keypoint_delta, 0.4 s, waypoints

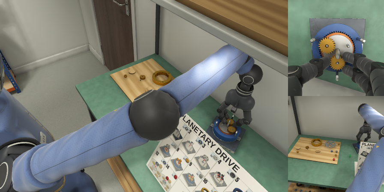R 372 761 596, 0 100 0, -76 0 65, 24, tips 0 -24 176, 15 22 178, -15 24 178. Base. Camera 844, -1 71 71, 100 2 0

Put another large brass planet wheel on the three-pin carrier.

R500471500503500497496500503t500500500i500501500m500500500 B500500500
